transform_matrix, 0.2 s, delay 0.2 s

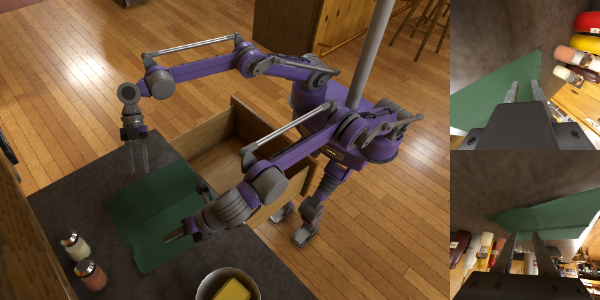R 736 -205 329, 36 60 -71, -86 51 0, 32. L 781 51 331, 47 -45 -76, 80 -14 58, 28. Camera 919 422 1149, -42 -49 -77, -77 64 1
right matrix: -0.358 -0.862 0.359 0.736 -0.615 0.507 0.604 -0.205 -0.702 -0.004 -0.712 0.329; gripper: 0.032
left matrix: 0.367 0.805 0.466 0.781 0.882 -0.141 -0.451 0.051 -0.297 0.577 -0.761 0.331; gripper: 0.028

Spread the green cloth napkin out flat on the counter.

right matrix: -0.304 -0.907 0.293 0.725 -0.651 0.422 0.631 -0.205 -0.695 0.002 -0.719 0.297
left matrix: 0.029 0.927 0.374 0.764 0.755 0.224 -0.616 0.054 -0.655 0.300 -0.693 0.332; gripper: 0.032
